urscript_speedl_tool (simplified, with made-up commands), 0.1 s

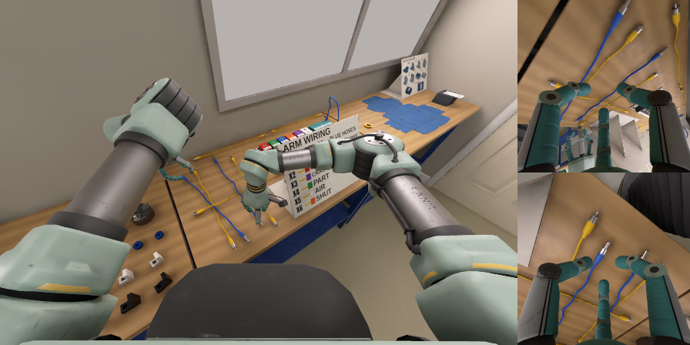R -5 557 332, 1 100 0, -83 1 -56, 40, tips 0 -27 146, 24 14 146, -24 14 147. L -294 487 476, 36 91 21, -32 -9 94, 45, tips 0 31 147, 26 -15 146, -26 -15 147. Base. Head 0 46. Camera 624, 0 72 69, 100 0 0

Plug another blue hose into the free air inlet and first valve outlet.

right: speedl(in_tool([0.000, -0.002, 0.043, 0.00, 0.00, 0.00]), a=5)
right: rq_move(183)
right: set_thumb([0.000, 0.000, 0.000])
right: set_index([0.000, 0.000, 0.000])
right: set_middle([0.000, 0.000, 0.000])
left: speedl(in_tool([0.000, 0.000, 0.000, 0.00, 0.00, 0.00]), a=5)
left: rq_move(175)
left: set_thumb([0.000, 0.000, 0.000])
left: set_index([0.000, 0.000, 0.000])
left: set_middle([0.000, 0.000, 0.000])
set_base([0.000, 0.000, 0.00])
set_head([0.00, 0.00])
